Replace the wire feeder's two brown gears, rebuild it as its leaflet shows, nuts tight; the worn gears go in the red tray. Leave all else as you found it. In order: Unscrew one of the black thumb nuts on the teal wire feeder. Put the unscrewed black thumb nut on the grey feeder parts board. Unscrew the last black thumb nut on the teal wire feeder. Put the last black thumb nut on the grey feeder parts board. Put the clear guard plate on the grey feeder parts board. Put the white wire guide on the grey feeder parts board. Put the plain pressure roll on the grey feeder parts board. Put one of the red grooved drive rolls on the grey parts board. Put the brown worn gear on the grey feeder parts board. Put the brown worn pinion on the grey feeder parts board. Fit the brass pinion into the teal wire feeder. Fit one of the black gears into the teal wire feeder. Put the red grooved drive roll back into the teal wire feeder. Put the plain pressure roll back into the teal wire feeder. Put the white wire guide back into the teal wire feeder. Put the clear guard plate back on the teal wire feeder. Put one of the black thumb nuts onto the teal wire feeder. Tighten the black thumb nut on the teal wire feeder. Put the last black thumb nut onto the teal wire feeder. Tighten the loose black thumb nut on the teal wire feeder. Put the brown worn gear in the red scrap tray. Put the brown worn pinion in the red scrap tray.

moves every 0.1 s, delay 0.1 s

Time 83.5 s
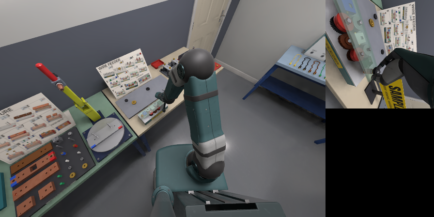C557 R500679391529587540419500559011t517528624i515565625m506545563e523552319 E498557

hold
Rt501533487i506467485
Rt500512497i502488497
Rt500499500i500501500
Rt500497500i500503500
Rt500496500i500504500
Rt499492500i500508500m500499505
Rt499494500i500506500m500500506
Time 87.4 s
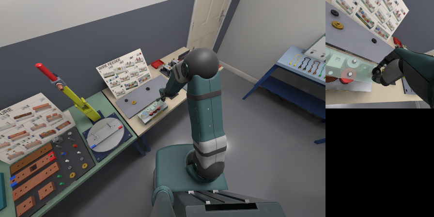C557 R500679391502600500468501595011t515528624i516564625m506543571e526552320 E498557

R499499499503488492500m500500497
R499500499504487492500
R499500499505487492500i508459477m500500497
R498500499505487492500
R498500498505488492500m500500497
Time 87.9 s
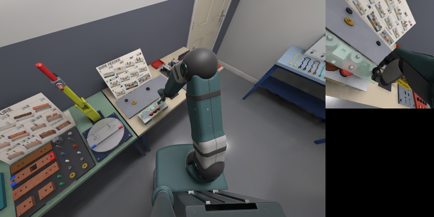C557 R500679391514599508449500586011t517528624i516565625m507544566e525552320 E498557

R499500498506488492500
R499500498507487492500
R499500498507487492500m500501499
R499500498506490494500t500522493i504477492
Rt499500500i500499500m500500501
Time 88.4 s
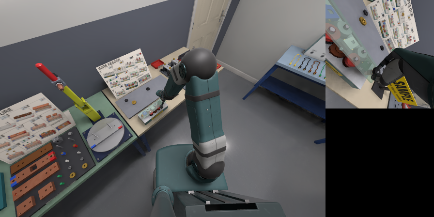C557 R500679391525594525430500571011t518528624i515565625m507544563e524552319 E498557

Rt500498500i500502500m500499501
Rt500496500i500504500
Rt499490500i500509500m500500502
Rt498486500i500514500m500500506
Rt498491500i500509500m500500506
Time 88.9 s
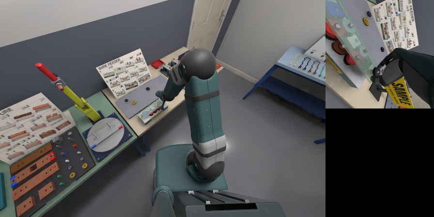C557 R500679391526592528427500569023t517520624i515573626m507543565e524552319 E498557

Rm500500506
Rt499500500m500500505
hold
R500500500499502501500
R501500499497505503500
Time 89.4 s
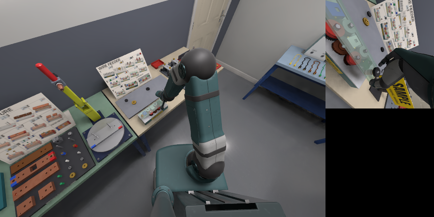C557 R500679390526592528428500569032t515514624i515579626m507543574e524552319 E498557

R502500499496508506500
R502499498496510507500
R502500498495511508500
R502500498495512508500
R502500498495513508500
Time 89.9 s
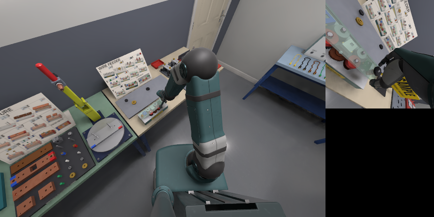C557 R500679389518597516441498581032t515514624i515579626m507543574e525551319 E498557

R503500498494513508500
R503499498495513508500
R503499498495513508500
R502500497495512507500
R502500498496511506500
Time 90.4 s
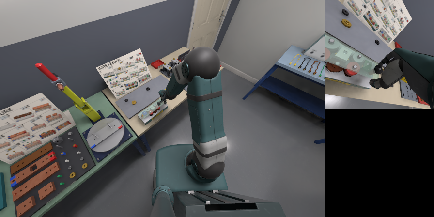C557 R501679388506600504460499592033t515514624i515580626m507543574e526551318 E498557

R502500498497508504500
Ri501497499
Ri501495499
R501500500500500500500
Ri500494500
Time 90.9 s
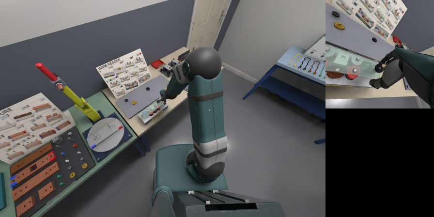C557 R501679387500600499471501596034t515514624i516582625m507543574e527550318 E498557

R497500494500499500500i500494500
R491499485500496500500i500493500
R491499479
R500500476500498500500i500489500
R510500483500500500500
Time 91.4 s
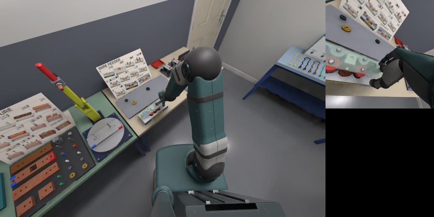C557 R499679381499600499468500595033t515514624i516580625m507543574e526549316 E498557

R516500497500503500500i500499500
R518501509500504500500i500504500
R519501517500505500500i500506500
R514500522500504500500i498510501
R503501525i498514501
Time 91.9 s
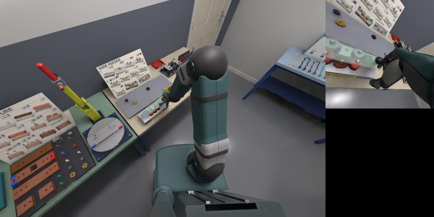C557 R507679383499600500475500597027t515514624i516570624m507543574e528548316 E498557

R491501518499499500500i499513501
R484500503500496500500i500503500
R482499491501495500500i500498500
R482499484500495500500i500496500
R488500479499496500500i501494500
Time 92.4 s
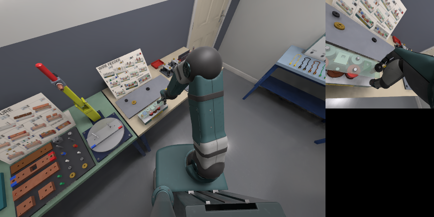C557 R501679386500600500470500595035t515514624i514586625m507543574e526550318 E498557

R498500476i502491500
R509500482500501500500i501490500
R516500496500503500500i500491499
R519501509500505500500i499499500
R520501517500506500500i499504500
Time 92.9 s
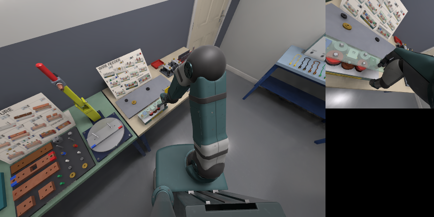C557 R503679379500600500470500595029t515514624i517572625m507543574e527548315 E498557

R515501522500505500500i498510501
R503501525i498513501
R491501517499499499500i499513501
R484500503500496499500i500503500
R482499491501495500500i500499500
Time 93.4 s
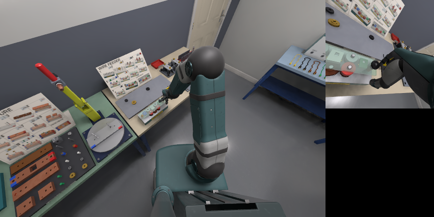C557 R504679387500600499473501596034t515514624i515582625m507543574e528550318 E498557

R482499484500495500500i500497500
R488500479500496500500i501494500
R498500476i502491500
R509500482499501500500i501490500
R516500495499504500500i500491499
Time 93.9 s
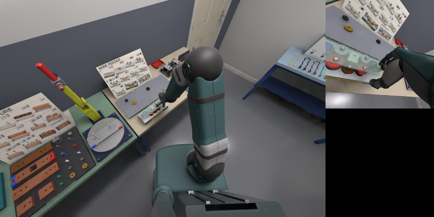C557 R500679379500600500468500595032t515514624i516578625m507543574e526548315 E498557

R519500509500505500500i500499500
R520500517500506500500i499503500
R515501522500505500500i498510501
R504501525i498513501
R491501518500499500500i499513501
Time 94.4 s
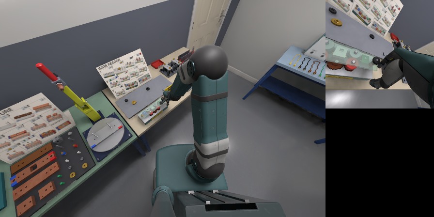C557 R507679385499600500475500597030t515514624i515575625m507543574e529549317 E498557

R483500503500496500500i500504500
R482499490500495500500i500499500
R483499484500495500500
R488500479500496500500i501494500
R498500476i502491500
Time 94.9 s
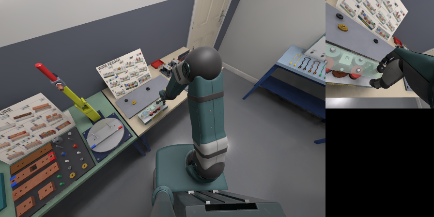C557 R499679383500600500468500595036t515514624i514586625m507543574e526549316 E498557

R509500482500501500500i501490500
R516500496499503500500i500492500
R519500509499505500500i500499500
R520501517500506500500i499504500
R515501522500505500500i498510501
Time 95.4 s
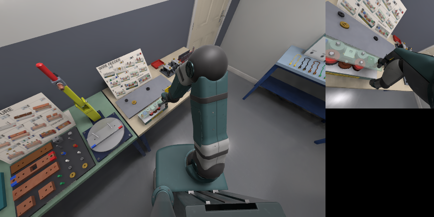C557 R506678382500600500473500596027t515514624i517568624m507543574e529548316 E498557

R504501525i498514501
R491501518500499500500i498513501
R483500503500496500500i500503500
R486499495500496500500i500498500
R493499497i501497500
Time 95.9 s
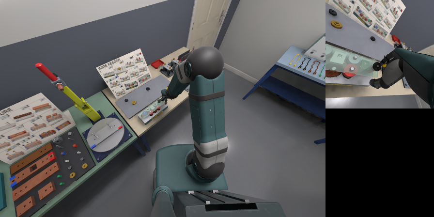C557 R502679387500600499471501596034t515514624i514583625m507543574e527550318 E498557

Ri501495500
hold
Ri501494500
Ri502494500
R499500498i502493499
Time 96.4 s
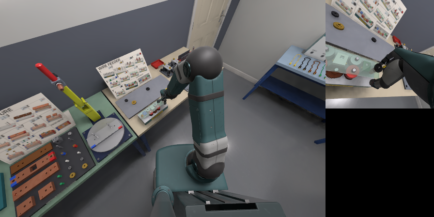C557 R502679387500600499471501596034t515514624i514582626m507543574e527550318 E498557

R493500490500498500500
R488500482500496500500i501492499
R493500477i501490500
R503499477500499500500i501489500
R512499488500502500500i500491500
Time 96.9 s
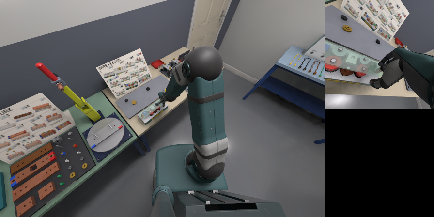C557 R500678379500600500468500595030t515514624i516576625m507543574e526548314 E498557

R517500501500504500500i499501500
R519501512500505500500i499505500
R519500519500505500500i499508500
R510500524i498512501
R498501524i498514501
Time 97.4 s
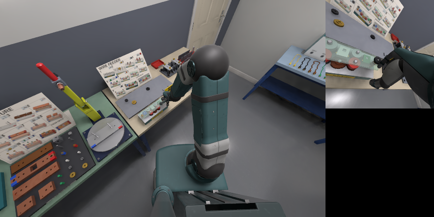C557 R507678384500600500475500597028t515514624i516572624m507543574e529548316 E498557

R487501512499498500500i499510500
R482500497500496500500i500501500
R482499487501495500500i501497500
R484499482500495500500i501496500
R492500477i501492500
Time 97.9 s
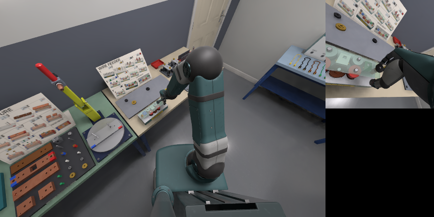C557 R500678385500600500469500595036t515514624i514586625m507543574e526549317 E498557

R503500477i501490500
R512500488500502500500i500489500
R518500502500504500500i500495500
R519501513500505500500i500501500
R519501519500506500500i499506500
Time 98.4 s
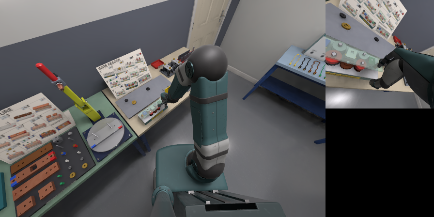C557 R505678380500600500472500596027t515514624i517569624m507543574e528547315 E498557

R511501523i498512501
R498501524i498514501
R487501512499498500500i499511501
R482499498500496500500i500501500
R482499488501495500500i500497500
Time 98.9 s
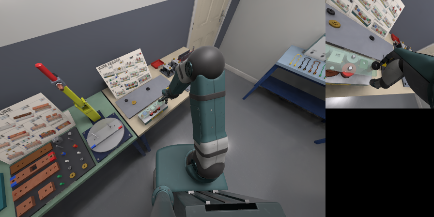C557 R504679387500600499473501596034t515514624i514583625m507543574e528550318 E498557

R484500482500495500500i501496500
R492500477i501493500
R503500477i501491500
R512500487500502500500i500490500
R518500501500504500500i500495500
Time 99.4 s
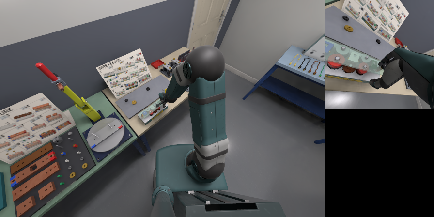C557 R501678378500600500469500595031t515514624i516577625m507543574e527547314 E498557

R520500513500505500500i500501500
R520500520500506500500
R511501524i498511500
R498502523i498513501
R487501512499498499500i499509500
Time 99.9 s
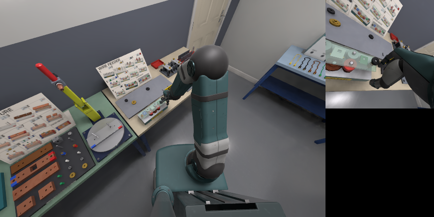C557 R507678386499600500475500597031t515514624i515577625m507543574e529548316 E498557

R482499498500495499500i500501500
R482499487501495500500i500498500
R484499481500496500500i501496500
R492500477500497500500i501493500
R502500477500499500500i501490500
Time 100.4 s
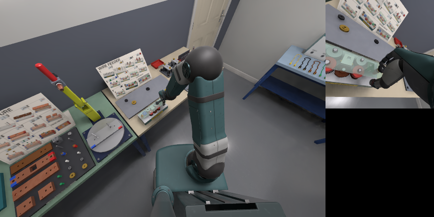C557 R499678382500600500468500595036t515514624i515586625m507543574e526549316 E498557

R512500488499502500500i500489500
R518500502499504500500i500495500
R519501512500505500500i500501500
R520501519500506500500i499506500
R511501524i498512501
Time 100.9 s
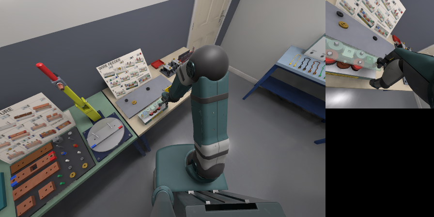C557 R507678383500600500474500597027t515514624i516570624m507543574e529548316 E498557

R498501524i498513501
R488500511500498500500
R483499498500496500500i501500500
R488500495i501498500
R495500498500499500500i501497500
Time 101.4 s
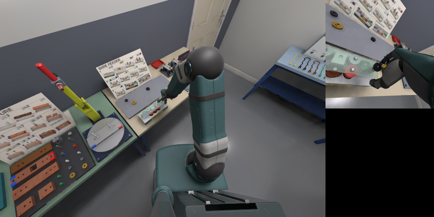C557 R502678387500600499471501596034t515514624i515583625m507543574e527550318 E498557

R499500499i500495500
R500500499
R499500498i500494500
R494500491500498500500
R489500483500496500500i501493500
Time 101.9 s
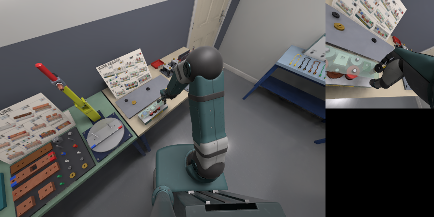C557 R501678386500600499471501596034t515514624i515583625m507543574e527550317 E498557

R494500477500497500500i501491500
R504500478i500490499
R512500490500502500500i500496499
R517500503500504500500i500503500
R519500512500506500500
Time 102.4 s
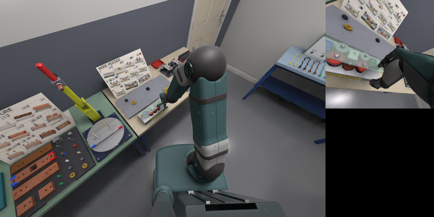C557 R502678379500600500469500595029t515514624i516574625m507543574e527547314 E498557

R519500519500506500500i499508501
R510501524i498512501
R497501523i499512501
R487500511500498500500i500504500
R483499499500496500500i500499500
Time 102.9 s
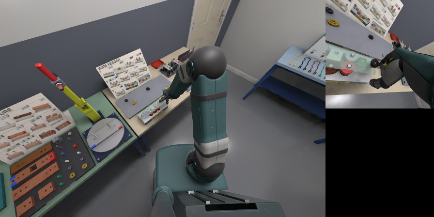C557 R506678388500600499475500597033t515514624i515582626m507543574e529549317 E498557

R488500496i500497500
R495500498500499500500
Ri500496500
Ri501495500
hold
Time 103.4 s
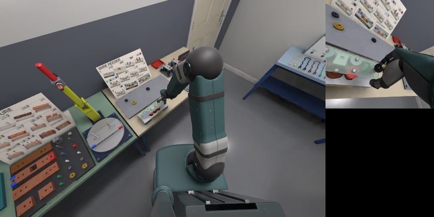C557 R501678387500600499471500596034t515514624i514583626m507543574e527550317 E498557

R499500503i501494499
R498499507i501494499
R498499509i500495499
R498499509i500499500
R498499506i499502501
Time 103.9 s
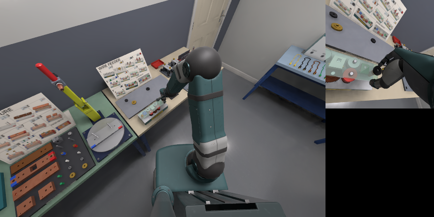C557 R501678391500600499471501596031t515514624i515576625m507543574e527551319 E498557

Ri500503501
R500499500
Rt500505500i500495500
hold
Rt500505500i500495500
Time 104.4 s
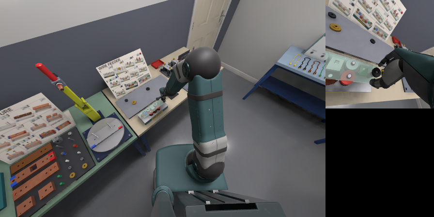C557 R500678391500600499471501596027t515517624i515575626m507543574e526551319 E498557

Rt500504500i500495500
Rt500504500i500495500
Ri500494500
Rt500504500i500494500
Ri500494500
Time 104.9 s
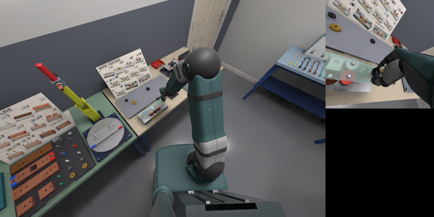C557 R500678391500600499471501596019t515522624i515568626m507543574e526551319 E498557

Rt500504500i500494500
Rt500504500i500499499
Rt500501500i500496499
Rt500506499i501491498m500500499
Rt500510497i502486496m500500497
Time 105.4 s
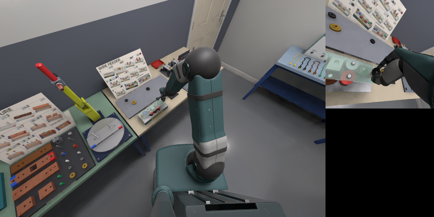C557 R500678391500600499471501596015t515524624i515566626m507543574e526551319 E498557

Rt501512497i503485496
Rt501513497i503485496m500500497
Ri502485496m500500497
Rm500500497
Rm500500497
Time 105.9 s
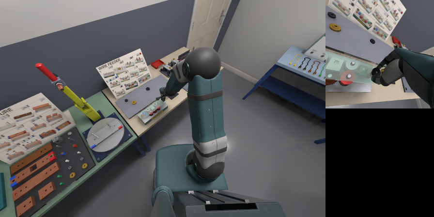C557 R500678391500600499471500596013t515525624i515564626m507544569e526551319 E498557

hold
R500498499m500500497
R500494499
R501490499m500500497
R501488500
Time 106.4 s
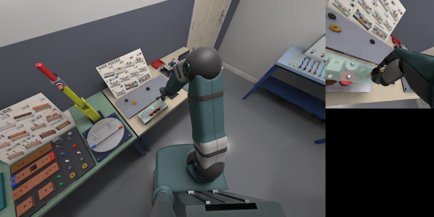C557 R500675391500600499471500596013t515526624i515564626m507544565e527549317 E498557

R498488501
R492489504500499500500m500501499
R483492508500497500500
R472495514500495500500
R463497518500494500500
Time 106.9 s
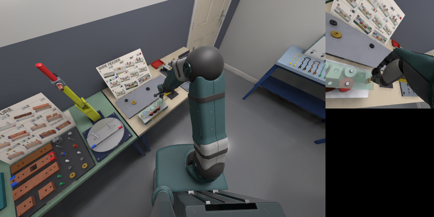C557 R495671394500600499468501595014t515525624i515564626m507544563e526548316 E498557

R456498521500493500500
R452499522500493500500
R451500523501493501500
R451499523501494501500
R451499522500494501500
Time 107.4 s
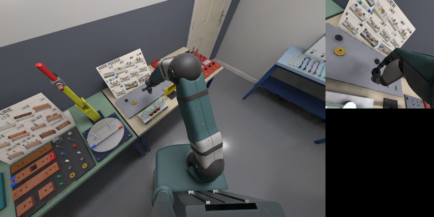C557 R471670406500600499456501590014t516525624i515564626m507545563e516557322 E498557

R451500522500495501500
R451500523501495501500
R455503521501495501500
R461510518501496500500
R469518514501497501500
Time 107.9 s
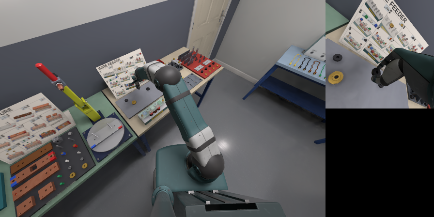C557 R445671418500600499448501585014t516525624i515564626m507545563e505572330 E498557

R477528510501498501500
R486535506
R494539503
R499535500
R500525499
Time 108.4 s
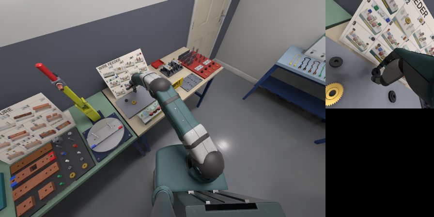C557 R437690422500600499446501584014t516525624i515564626m507545563e497593336 E498557

R500516500
R500511500
R501508500
hold
hold
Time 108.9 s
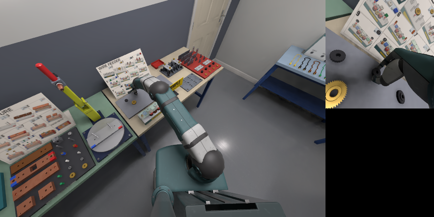C557 R436696422500600500446500584014t516525624i515564626m507545563e497597337 E498557

hold
Rt500510498i502488497
Rt500504499i501495499
Rt500499500i500501500
Rt500497500i500503500
Rt500495500i500505500
Rt500491500i500512499m500499505
